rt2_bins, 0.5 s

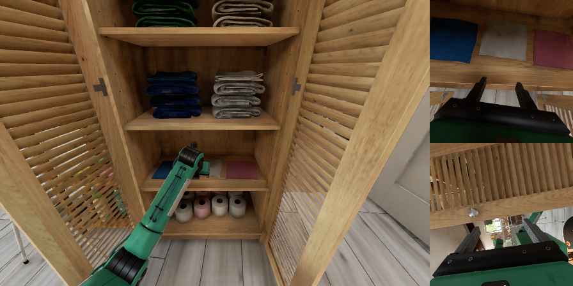R 382 -443 930, 26 96 -1, 1 -1 -100, 99. L 757 70 535, 58 -7 -81, -12 -99 0, 66. Head 0 26. Camera 145 -2 1003, 90 0 -44, 0 -100 0

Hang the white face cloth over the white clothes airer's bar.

0 128 128 128 128 128 128 26 188 120 102 131 142 135 109 128 128
